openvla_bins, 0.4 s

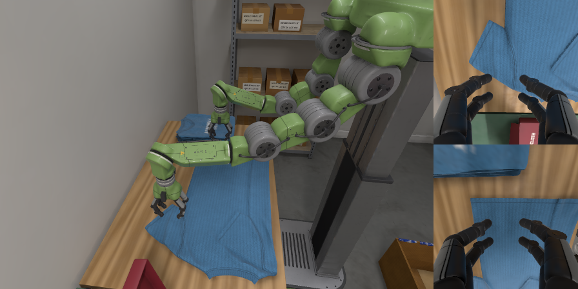R 18 -43 1262, 0 81 59, 99 7 -10, 47, tips 19 -31 147, 18 32 147, -18 31 147, -18 -32 147. L -164 238 881, 1 80 59, 99 7 -10, 47, tips 18 31 147, 18 -32 147, -18 -31 147, -18 32 147. Base. Camera 868, 0 -81 -59

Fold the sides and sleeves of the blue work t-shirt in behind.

129 128 127 128 128 128 94 128 128 128 128 128 128 128 128 128 128 128 128 130 127 127 127 128 128 94 128 128 128 128 128 128 128 128 128 128 128 128 157 118 128
